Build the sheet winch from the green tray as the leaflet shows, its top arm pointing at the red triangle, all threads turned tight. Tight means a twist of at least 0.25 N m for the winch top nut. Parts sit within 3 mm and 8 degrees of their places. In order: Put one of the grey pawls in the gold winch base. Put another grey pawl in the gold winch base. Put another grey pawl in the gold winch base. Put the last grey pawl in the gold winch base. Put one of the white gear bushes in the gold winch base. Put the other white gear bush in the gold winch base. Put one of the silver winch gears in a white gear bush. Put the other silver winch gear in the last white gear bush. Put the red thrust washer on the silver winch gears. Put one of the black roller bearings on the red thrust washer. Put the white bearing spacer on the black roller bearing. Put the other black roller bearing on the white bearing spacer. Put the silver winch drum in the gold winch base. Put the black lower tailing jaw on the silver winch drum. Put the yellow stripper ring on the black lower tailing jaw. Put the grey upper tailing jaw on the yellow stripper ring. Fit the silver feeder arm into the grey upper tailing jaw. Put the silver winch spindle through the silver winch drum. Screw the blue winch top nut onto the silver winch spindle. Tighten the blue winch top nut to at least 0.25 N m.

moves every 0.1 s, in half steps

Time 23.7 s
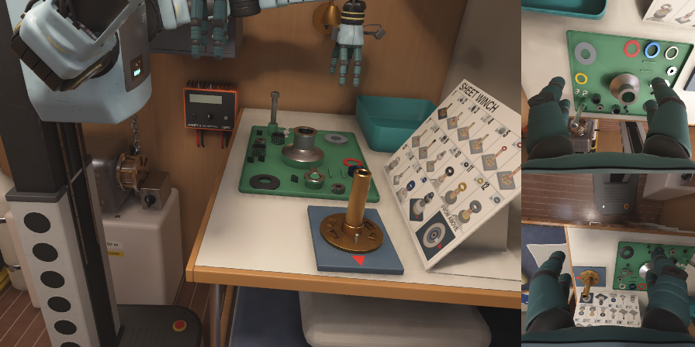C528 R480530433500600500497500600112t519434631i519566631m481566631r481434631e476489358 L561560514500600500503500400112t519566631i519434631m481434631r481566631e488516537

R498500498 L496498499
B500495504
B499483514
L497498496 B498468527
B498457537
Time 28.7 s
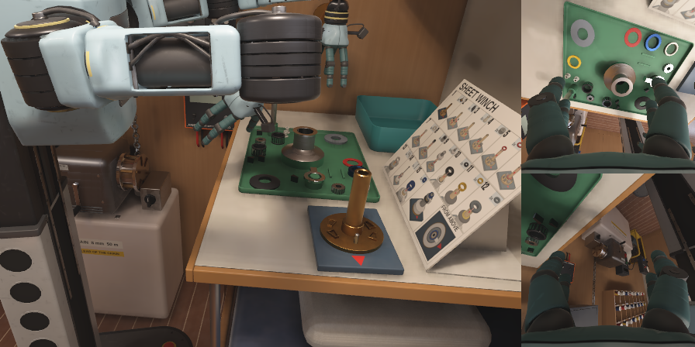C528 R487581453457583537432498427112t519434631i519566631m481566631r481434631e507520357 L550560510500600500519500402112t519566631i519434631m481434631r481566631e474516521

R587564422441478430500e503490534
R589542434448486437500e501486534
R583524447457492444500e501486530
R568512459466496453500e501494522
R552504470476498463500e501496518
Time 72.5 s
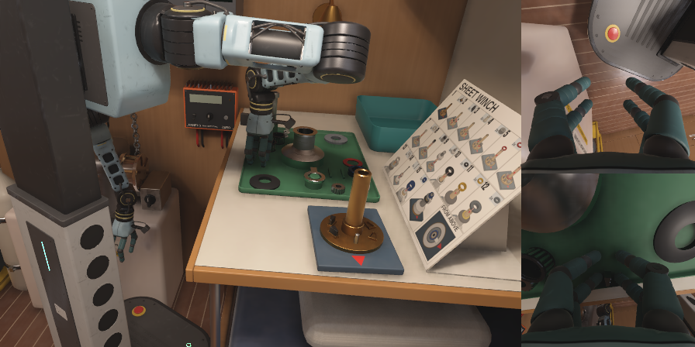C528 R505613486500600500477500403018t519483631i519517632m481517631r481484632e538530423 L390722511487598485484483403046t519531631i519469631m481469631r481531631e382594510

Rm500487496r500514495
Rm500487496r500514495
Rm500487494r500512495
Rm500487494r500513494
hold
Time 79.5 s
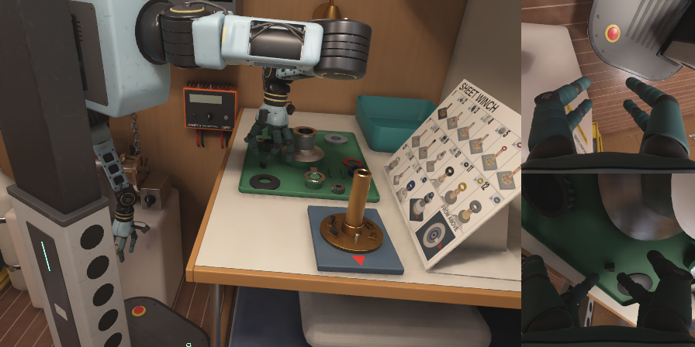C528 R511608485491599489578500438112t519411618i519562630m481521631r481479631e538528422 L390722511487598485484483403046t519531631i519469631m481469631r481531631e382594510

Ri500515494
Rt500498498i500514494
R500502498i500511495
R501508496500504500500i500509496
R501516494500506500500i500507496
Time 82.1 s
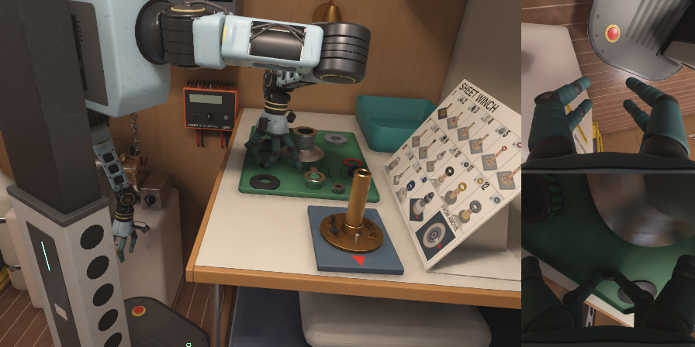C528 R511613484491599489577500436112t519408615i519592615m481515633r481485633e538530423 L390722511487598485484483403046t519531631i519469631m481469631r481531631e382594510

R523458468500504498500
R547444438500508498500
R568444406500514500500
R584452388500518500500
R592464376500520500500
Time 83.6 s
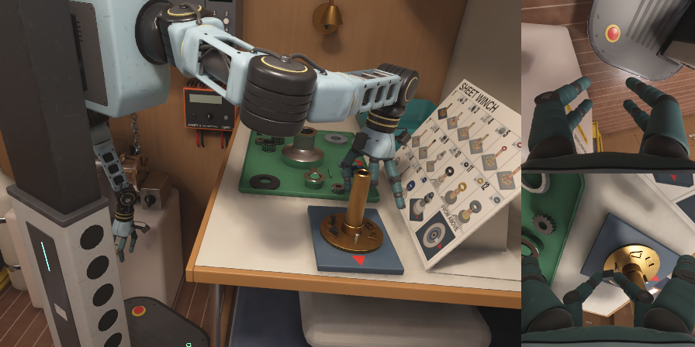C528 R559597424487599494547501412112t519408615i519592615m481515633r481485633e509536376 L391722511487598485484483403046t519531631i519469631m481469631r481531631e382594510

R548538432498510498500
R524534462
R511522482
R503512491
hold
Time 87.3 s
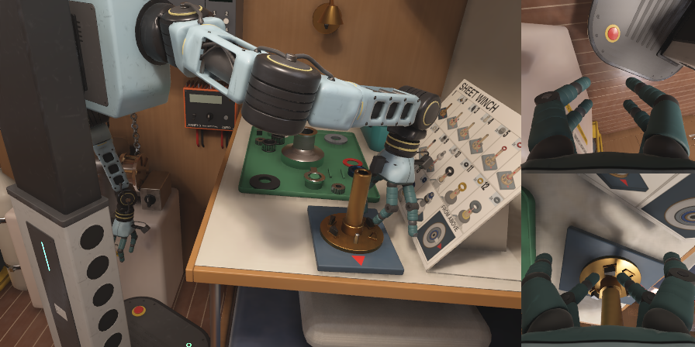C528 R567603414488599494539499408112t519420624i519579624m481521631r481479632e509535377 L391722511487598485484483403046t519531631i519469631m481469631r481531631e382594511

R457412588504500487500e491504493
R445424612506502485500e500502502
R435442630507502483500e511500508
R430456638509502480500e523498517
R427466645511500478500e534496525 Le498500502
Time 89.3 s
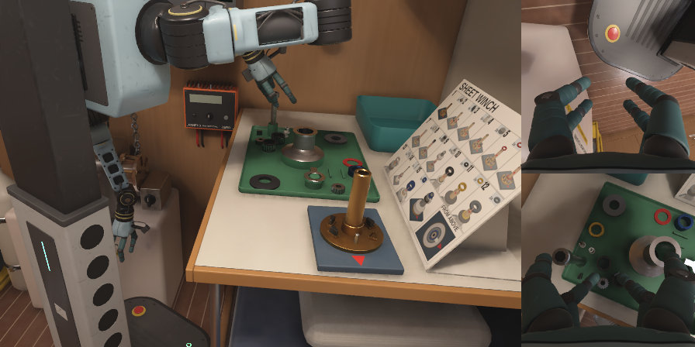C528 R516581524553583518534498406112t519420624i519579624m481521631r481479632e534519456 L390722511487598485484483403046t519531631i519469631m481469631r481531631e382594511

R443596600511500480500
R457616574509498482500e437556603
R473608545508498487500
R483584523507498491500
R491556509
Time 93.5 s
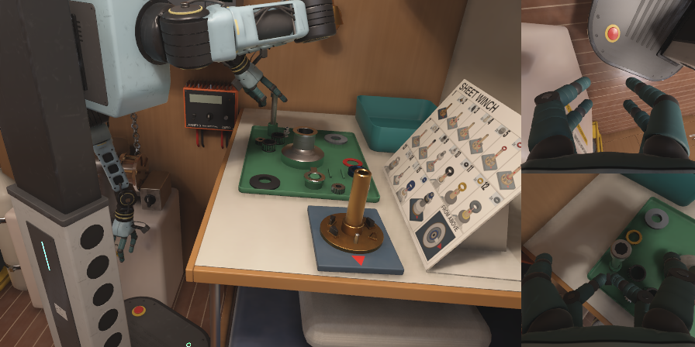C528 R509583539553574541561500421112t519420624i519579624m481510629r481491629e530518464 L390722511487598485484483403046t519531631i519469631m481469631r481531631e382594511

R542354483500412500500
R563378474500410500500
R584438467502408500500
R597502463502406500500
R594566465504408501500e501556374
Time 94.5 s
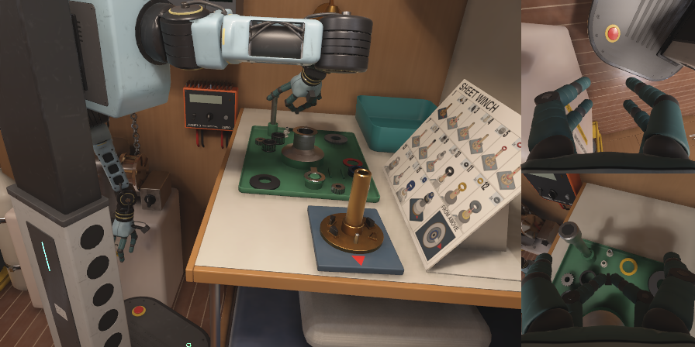C528 R532590531478575563595501531112t519420624i519579624m481510629r481491629e538527423 L391722511487598485484483403046t519531631i519469631m481469631r481531631e382594511

R507628493504452499500
R499596496502468500500
R497560496
R496534499502492498500
R496516499
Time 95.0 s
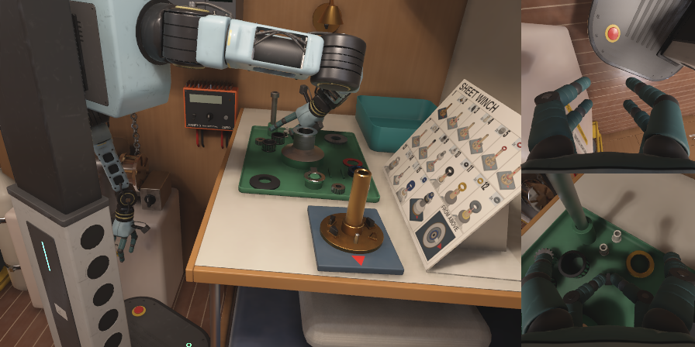C528 R533609530465574557585501552112t519420624i519579624m481510629r481491629e538535430 L391722511487598485484483403046t519531631i519469631m481469631r481531631e382594511

hold
hold
hold
hold
Rt500493495i500509494m500506499r500494499
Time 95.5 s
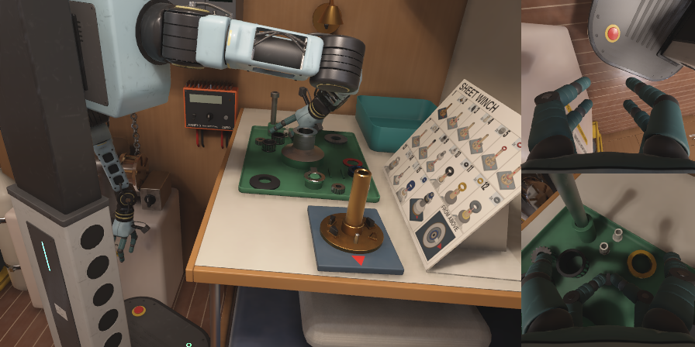C528 R533610530465574557585500553112t519420624i519579624m481510629r481491629e538536431 L391722511487598485484483403046t519531631i519469631m481469631r481531631e382594511

Rt500488491i500511492
hold
Ri500507494m500507499r500493499
Rm500508502r500492502
Rm500506502r500494502
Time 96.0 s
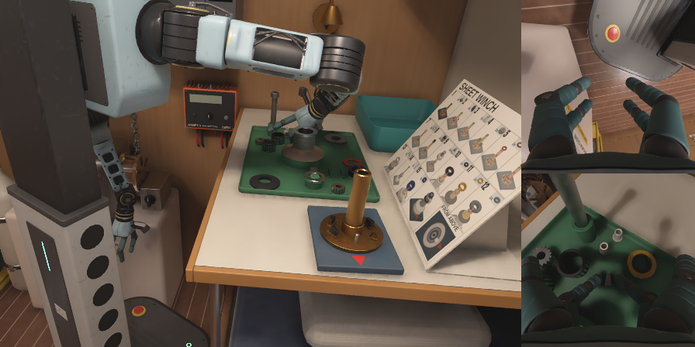C528 R533610530465574557585500553112t519408615i519591616m481518628r481482628e538536431 L391722511487598485484483403046t519531631i519469631m481469631r481531631e382594511

Rm500503503r500496503
hold
hold
R498488500
R498472500498504498500
R498434500491516495500e502456488
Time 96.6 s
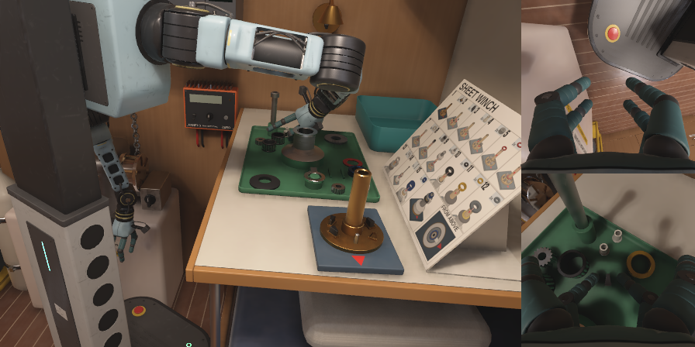C528 R533608530465574557585500552112t519408615i519592615m481521631r481478631e538535430 L391722511487598485484483403046t519531631i519469631m481469631r481531631e382594511

R496400503483534493500
R495378505472552490500
R497374509464566487500
R501380508460574488500
R505388509458580490500e490418550
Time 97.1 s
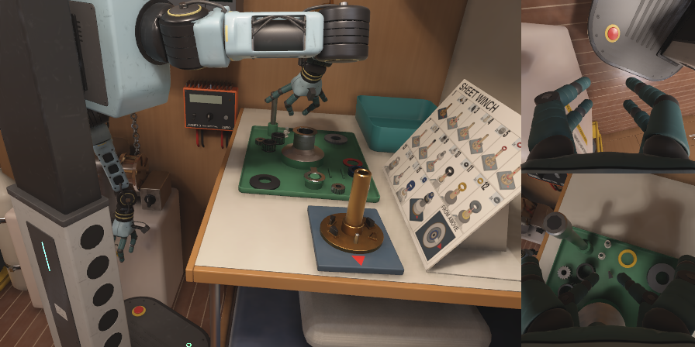C528 R533587531488586550598501521112t519408615i519592615m481521631r481478631e538521429 L390722511487598485484483403046t519531631i519469631m481469631r481531631e382594510

R507396509457582497500
R509414507456582501500
R509468505455580507500
R509530503455580511500
R508578501458578517500
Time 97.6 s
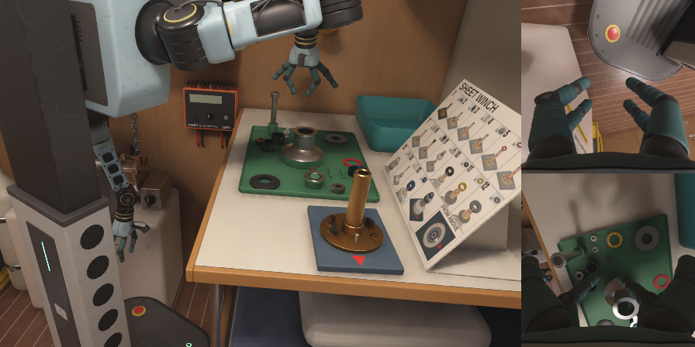C528 R536576531507597522594501465112t519408615i519592615m481521631r481478631e535509444 L390722511487598485484483403046t519531631i519469631m481469631r481531631e382594511

R510602500461578520500
R510618496465578524500
R509626495468576527500e480562580
R507614493475562524500
R505592493484546517500
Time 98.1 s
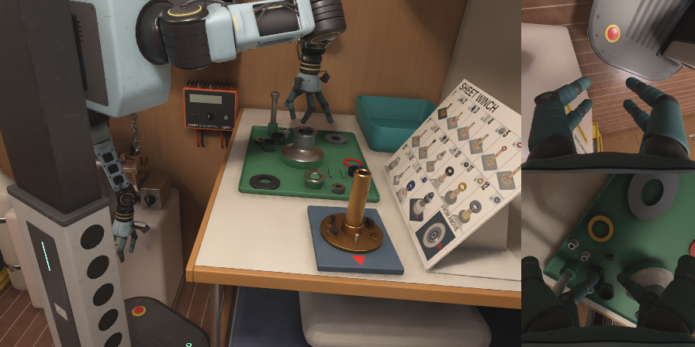C528 R538599531494600495563500422112t519408615i519592615m481521631r481478631e532519461 L391722511487598485484483403046t519531631i519469631m481469631r481531631e381594511

R501562494491528509500
R499536496497516505500
R499518496
hold
R498502498500500500500
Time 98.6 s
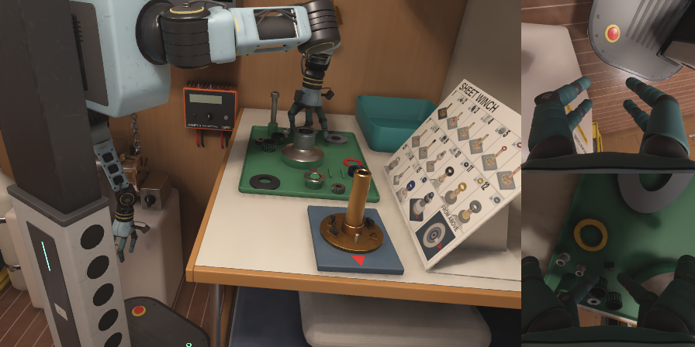C528 R539607530488599493552500415112t519408615i519592615m481521631r481478631e531524464 L390722511487598485484483403046t519531631i519469631m481469631r481531631e381594511

hold
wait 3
R500504498
R499512496500502500500
R499522496
R499526496
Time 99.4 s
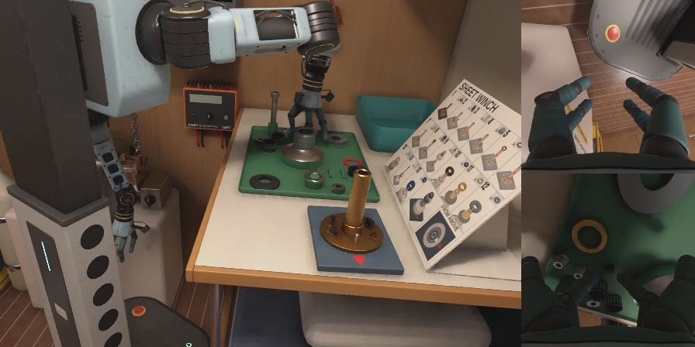C528 R539609530488599493552500414112t519408615i519592615m481521631r481478631e531525464 L390722511487598485484483403046t519531631i519469631m481469631r481531631e381594511

R500524498
R500518498
R498510498
hold
hold
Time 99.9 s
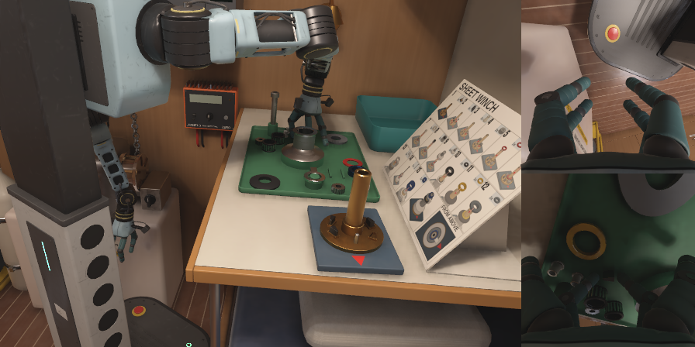C528 R539613530488599493552500414112t519408615i519592615m481521631r481478631e530527465 L390722511487598485484483403046t519531631i519469631m481469631r481531631e381594511

hold
Rm500492500r500508500
Rm500493500
Rm500492500r500508500
Rm500492499r500509499
Rm500492499
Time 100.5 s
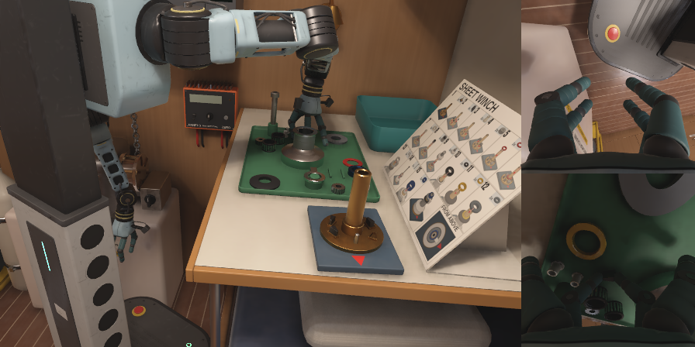C528 R539613530488599493552500414112t519408615i519592615m481515632r481485632e530527465 L390722511487598485484483403046t519531631i519469631m481469631r481531631e381594511

Rm500492499r500509499
Rm500491499r500510498
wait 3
R500488498
R499470494500502500500
R501432484500506500500
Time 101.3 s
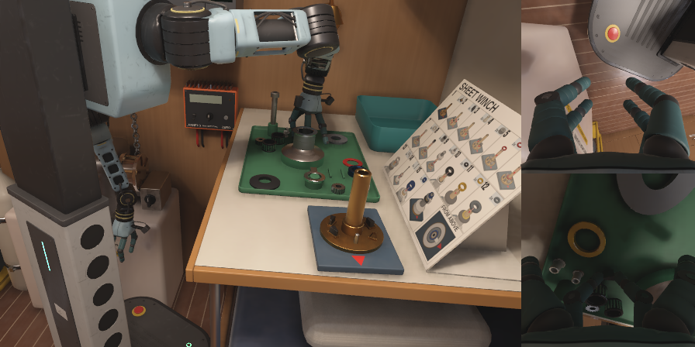C528 R539610529488599493551500414112t519408615i519592615m481515634r481485633e531526465 L391722511487598485484483403046t519531631i519469631m481469631r481531631e381594511

R505398467500508500500
R511382442500512500500
R517382414500516500500
R522394391500520500500
R525408375498522502500
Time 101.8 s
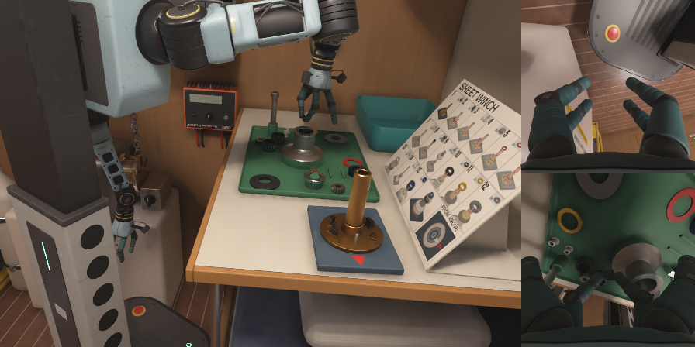C528 R542589515488599495542500409112t519408615i519592615m481515634r481486633e536515448 L390722511487598485484483403046t519531631i519469631m481469631r481531631e381594511

R527424364498522502500
R528434358498524502500
R529444352498526502500
R529448350498528500500
R529452348498528500500
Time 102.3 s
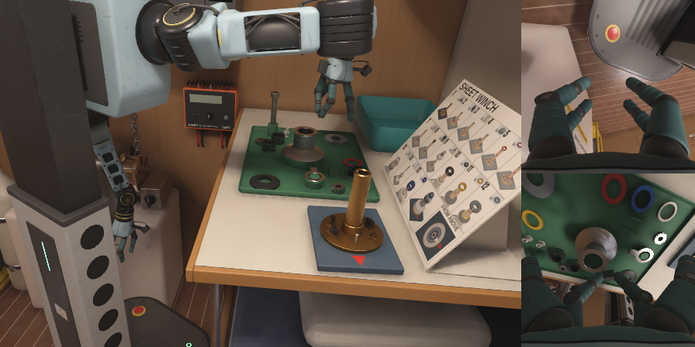C528 R549576487487599498525501403112t519408615i519592615m481515634r481486633e536518417 L391722511487598485484483403046t519531631i519469631m481469631r481531631e381594511

R529454348496528501500
R529456348496528501500
R529456346496530501500
R529456346496530501500
R529456346496532501500e445552430
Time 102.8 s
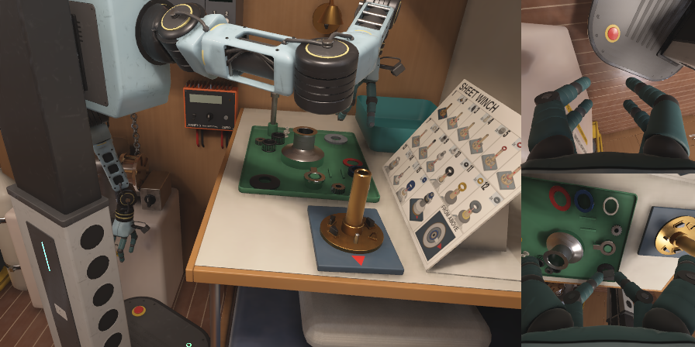C528 R556567456487599501505501400112t519408615i519592615m481515634r481486633e527533394 L391722511487598485484483403046t519531631i519469631m481469631r481531631e381594511

R529456346496530501500e443518432
R528458344496530501500e441486430 Le502500498
R530464341496530501500e437470433
R530476341496530501500e438466439
R529504348498528500500e434460443
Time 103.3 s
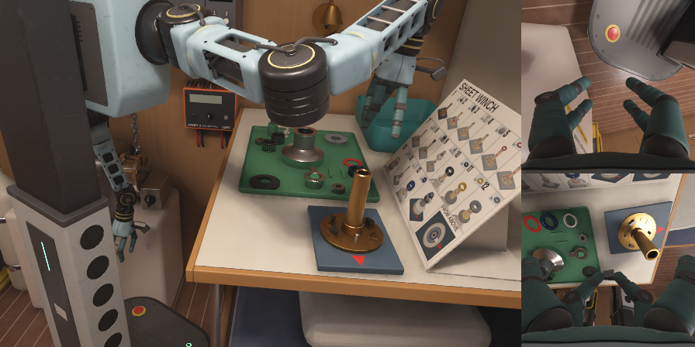C528 R562561426486599503484501401112t519408615i519592615m481515634r481486633e515533380 L390722511487598485484483403046t519531631i519469631m481469631r481531631e382594510

R526534356498528500500e433448450
R523570373498526498500e437438457
R518598392497524496500e449450470
R513622417497524496500e467474481
R509636438498522498500e482496491
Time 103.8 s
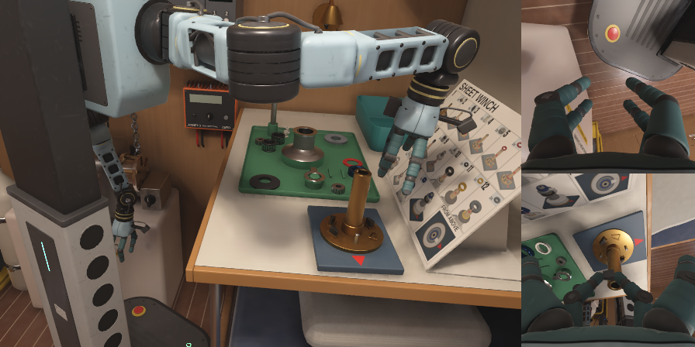C528 R567578404486599505467500406112t519408615i519592615m481515634r481486633e504524373 L390722511487598485484483403046t519531631i519469631m481469631r481531631e382594510

R503642457498520498500e495510497
R500636472498516498500e504516501
R498610484498512498500
R496578490500508498500
R497548494
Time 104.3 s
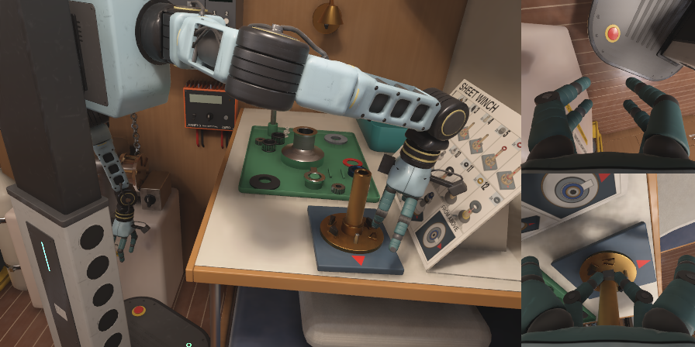C528 R567601399486599506458500409112t519408615i519592615m481515634r481486633e504526373 L391722511487598485484483403046t519531631i519469631m481469631r481531631e382594510

R497526496
R498512498500502498500
hold
hold
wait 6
R496500501498498498500
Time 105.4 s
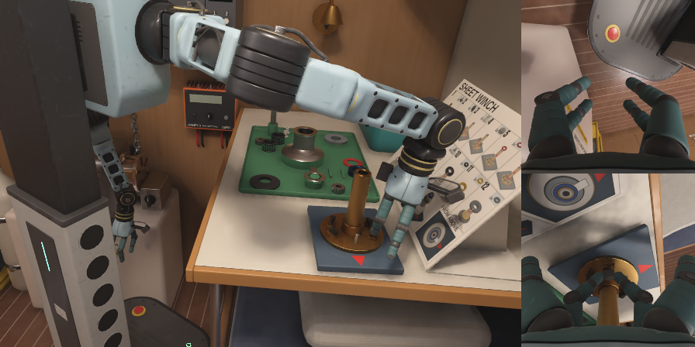C528 R567604399487599506457500410112t519408615i519592615m481515634r481486633e505527373 L391722511487598485484483403046t519531631i519469631m481469631r481531631e382594510

R494504503
R494508503495498497500
R496512503
R496514501
R498512500
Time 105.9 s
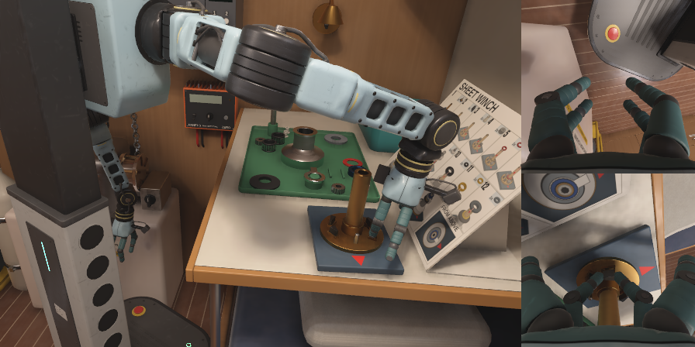C528 R567606399488599504458498409112t519408615i519592615m481515634r481486633e505526373 L391722511487598485484483403046t519531631i519469631m481469631r481531631e382594510

R498510500
hold
R496502499
hold
hold
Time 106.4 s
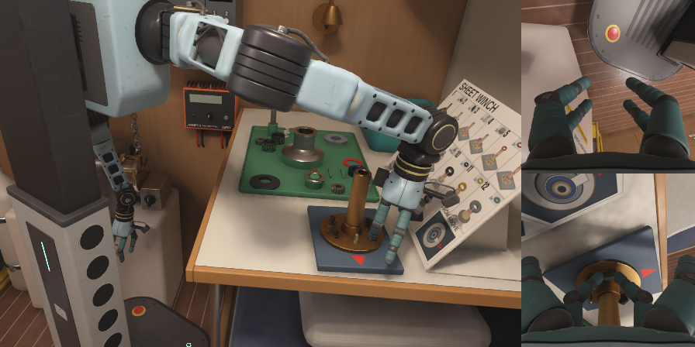C528 R567607399488599504458498409112t519408615i519592615m481515634r481486633e505527373 L391722511487598485484483403046t519531631i519469631m481469631r481531631e382594510

hold
R498500500m500506500r500494500
Rm500508500r500492500
hold
Rm500506499r500494499
Rm500501498r500499499
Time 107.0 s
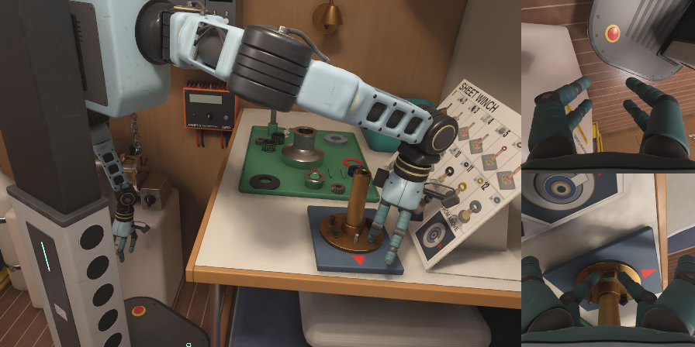C528 R567608399488599503458498409112t519408615i519592615m481523634r481479633e505527373 L391722511487598485484483403046t519531631i519469631m481469631r481531631e382594510

Rm500499498r500500498
Rm500498499r500502498
Rr500501499
hold
Rm500499499r500499500
Rm500500499
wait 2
R496484499
R496464501
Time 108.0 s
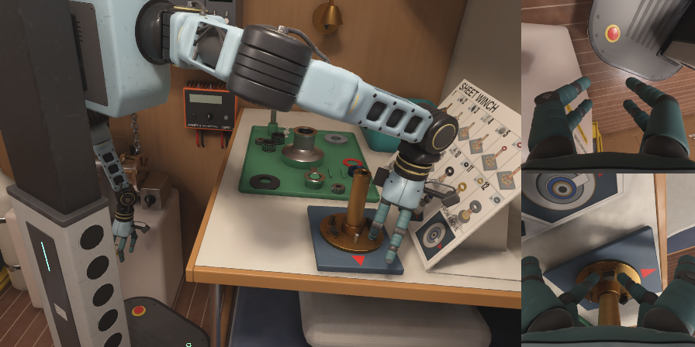C528 R567606399489599504458498409112t519408615i519592615m481521631r481479631e505526373 L391722511487598485484483403046t519531631i519469631m481469631r481531631e382594510

R496424503e482494491
R497388507e480490489
R494360511e480486491
R491348520e489482494
R487346534e498482500
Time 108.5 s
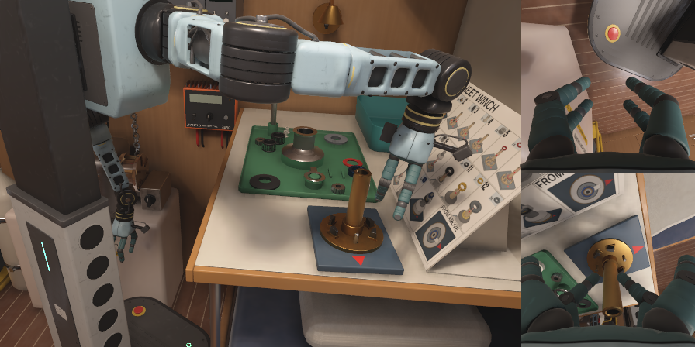C528 R566583402489599504458499409112t519408615i519592615m481521631r481479631e501524371 L390722511487598485484483403046t519531631i519469631m481469631r481531631e382594510

R482350551e507470507
R476368577500496502500e519458515
R469390602500492502500e528452522
R463428627500486502500
R460466646500480502500
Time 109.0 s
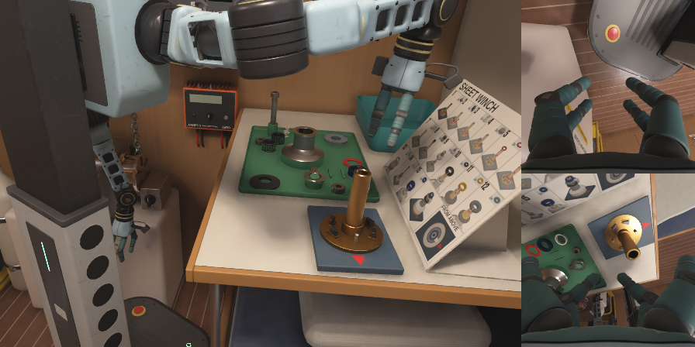C528 R562560420489599503462498407112t519408615i519592615m481521631r481479631e505517374 L390722511487598485484483403046t519531631i519469631m481469631r481531631e382594510

R459502654502474502500
R458526656502472502500
R458540656502468502500
R456548657502466502500
R456550657502464502500
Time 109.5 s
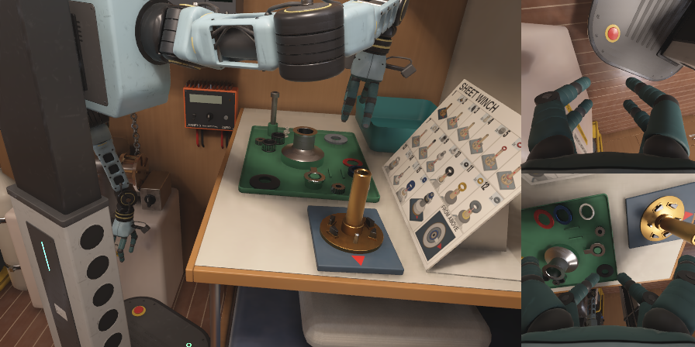C528 R554566451488599500483498402112t519408615i519592615m481521631r481479631e519519385 L391722511487598485484483403046t519531631i519469631m481469631r481531631e382594510

R456550657502462502500
R456550657502462502500
R456550657504460501500
R454550659504460501500e557554633
R454552659504460501500e546550641 Le497500507
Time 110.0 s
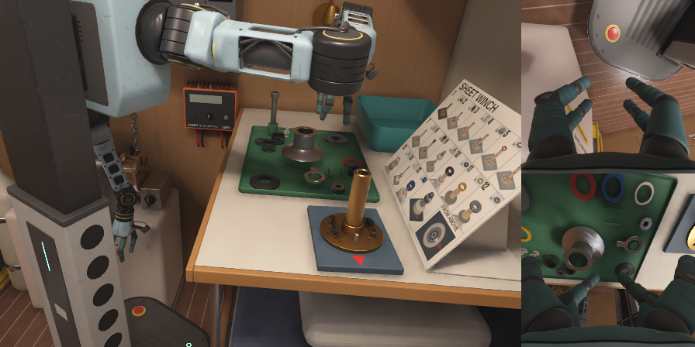C528 R546576482486599497510499400112t519408615i519592615m481521631r481479631e534530407 L391722511487598485484483403046t519531631i519469631m481469631r481531631e382594510

R454550659502462500500
R454550657502462500500
R454552657502462500500
R453554655504464499500
R453560653504466499500
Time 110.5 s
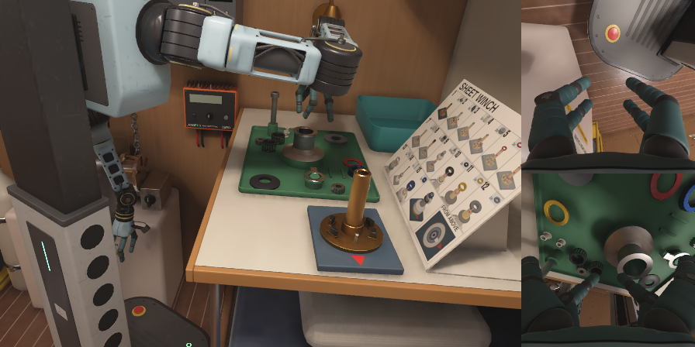C528 R538587513486599494535499406112t519408615i519592615m481521631r481479631e538538437 L391722511487598485484483403046t519531631i519469631m481469631r481531631e382594511

R454566647502468498500
R456576636502472498500
R460584622502476498500
R469576590504482497500
R480562556504488497500
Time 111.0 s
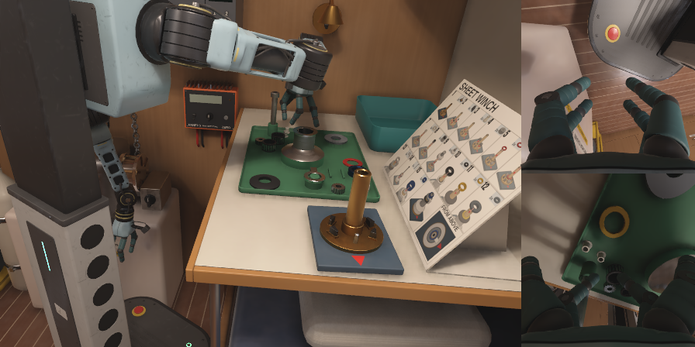C528 R531602538487599492550499414112t519408615i519592615m481521631r481479631e528544465 L390723511487598485484483403046t519531631i519469631m481469631r481531631e382594511

R490542526
R494528511
hold
R496506503502498500500
R498502500
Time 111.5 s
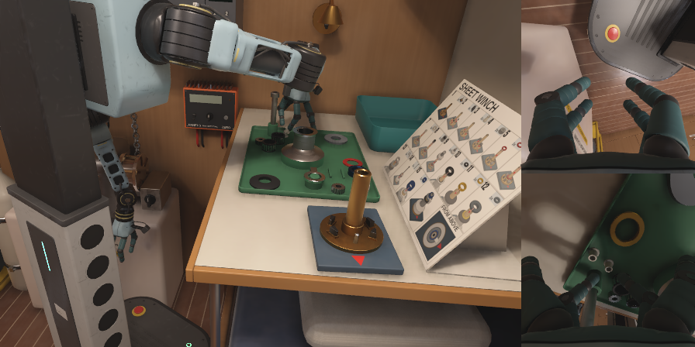C528 R530607540488599493552500415112t519408615i519592615m481521631r481479631e526546468 L390722511487598485484483403046t519531631i519469631m481469631r481531631e382594511

hold
hold
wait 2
R498506498
R499512496
R499522496
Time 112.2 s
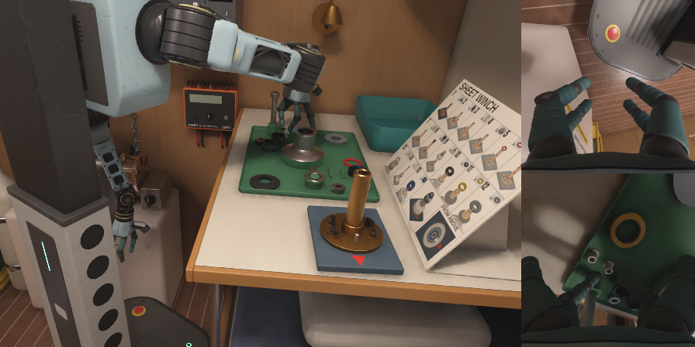C528 R531608540488599493553500415112t519408615i519592615m481521631r481479631e526546468 L390722511487598485484483403046t519531631i519469631m481469631r481531631e382594511

R499528496
R498528498500500498500
R498520498
R498512498
hold
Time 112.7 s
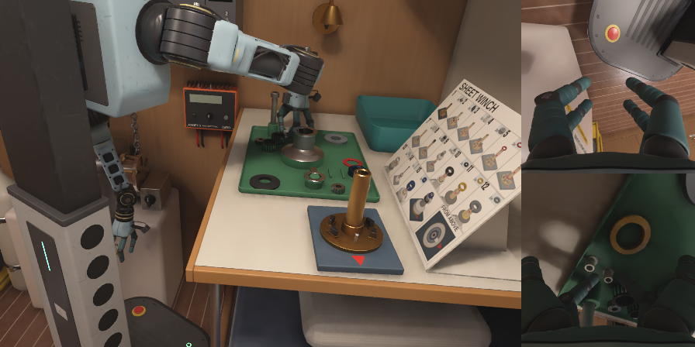C528 R531613540489599493552500415112t519408615i519592615m481521631r481479631e525548469 L390722511487598485484483403046t519531631i519469631m481469631r481531631e382594511

R500500498500500500500
hold
hold
R498498498
Rm500492500r500509499
Rm500490499
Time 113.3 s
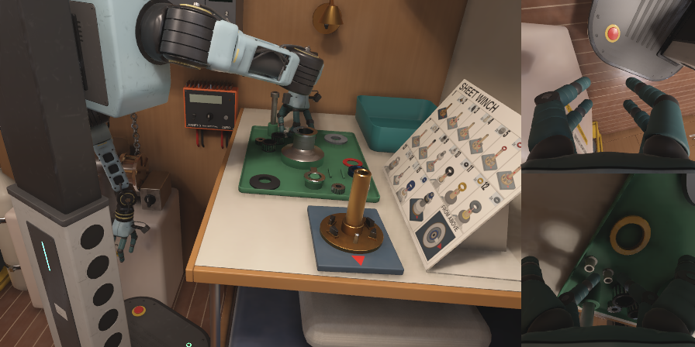C528 R531613540489599493553500415112t519408615i519592615m481519631r481482631e525548469 L390722511487598485484483403046t519531631i519469631m481469631r481531631e382594511

Rm500490499r500509499
Rm500490498r500509498
Rm500490497r500509498
Rm500489497r500510498
hold
Rr500510497
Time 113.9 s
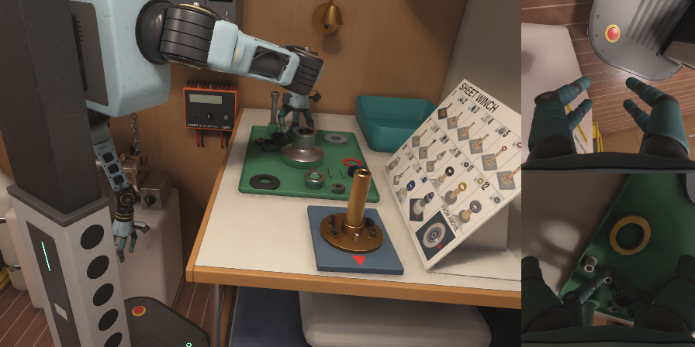C528 R531613540488599493552500415112t519408615i519592615m481512631r481487631e525548469 L390722511487598485484483403046t519531631i519469631m481469631r481531631e382594511

hold
Rm500490496
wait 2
R498488498
R499470496
R500432490
R503398479
R506378459
